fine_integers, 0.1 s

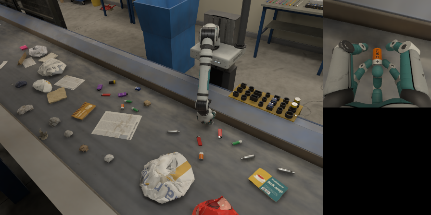R 502 271 43, -40 -9 -91, 59 73 -33, 43, tips 0 -47 147, 44 -15 147, 13 16 149, 13 -17 93, -19 -7 149. Base. Camera 1488 843 1189, -53 -53 -66, -65 76 -8
50160,27069,4266,-9814,-25946,3198,4315,0,-4704,14672,4439,-1472,14676,1266,1638,14896,1276,-1667,9323,-1867,-676,14860,0,0,0

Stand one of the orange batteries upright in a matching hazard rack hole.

48766,26695,4809,-9851,-26023,3177,4154,0,-4719,14674,4367,-1461,14667,1130,1427,14726,1257,-1693,9367,-1633,-546,14762,-4,3,1
